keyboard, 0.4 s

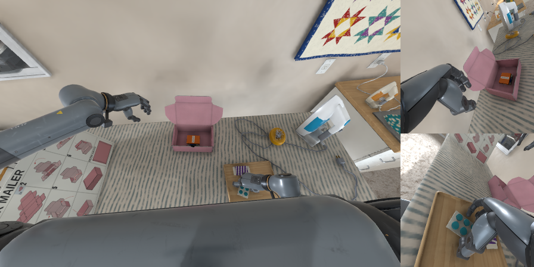R 215 746 142, 1 100 2, -93 0 37, 34, tips 17 12 112, 27 81 113, 6 44 75, -13 40 67. L -241 484 378, 10 99 11, -66 14 -74, 32, tips 17 -22 124, 26 -71 124, 6 -71 125, -15 -71 121. Base. Head -5 59. Camera 1662, 0 86 51, 100 0 0

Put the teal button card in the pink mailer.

R> f1 x4 thumb 0 3 -1 index 0 -4 -1 middle 0 0 -2 ring 0 0 -2 L> x1
